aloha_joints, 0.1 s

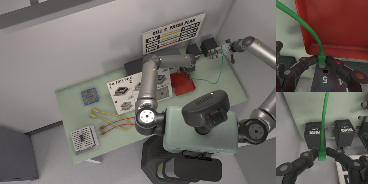R joints 101 41 -115 91 -50 -1 24, 672 -214 237, 36 19 -91, -44 90 1, 8, tips 0 -14 144, 23 78 145, 0 12 146, -23 79 145. L joints 79 5 -114 75 -57 -23 90, 594 6 58, 34 2 -94, -34 93 -10, 9, tips 0 14 145, 23 -77 146, 0 -13 146, -23 -77 145. Torso joints 869. Base. Camera -150 218 1620, 33 6 -94, 10 -99 -3
[1.379, 0.096, -1.990, 1.305, -0.997, -0.407, 1.575, 0.07, 0.000, 0.014, 0.145, 0.023, -0.077, 0.146, 0.000, -0.013, 0.146, -0.023, -0.077, 0.145, 1.763, 0.723, -2.008, 1.583, -0.869, -0.023, 0.420, 0.06, 0.000, -0.014, 0.144, 0.023, 0.078, 0.145, 0.000, 0.012, 0.146, -0.023, 0.079, 0.145, 0.869, 0.000, 0.000, 0.000]

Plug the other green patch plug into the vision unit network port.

[1.379, 0.096, -1.990, 1.304, -0.998, -0.407, 1.575, 0.00, 0.000, 0.006, 0.141, 0.023, -0.077, 0.145, 0.000, 0.002, 0.140, -0.023, -0.077, 0.145, 1.764, 0.722, -2.008, 1.583, -0.870, -0.022, 0.419, 0.00, 0.000, 0.006, 0.134, 0.023, 0.078, 0.145, 0.000, -0.018, 0.128, -0.023, 0.079, 0.145, 0.869, 0.000, 0.000, 0.000]
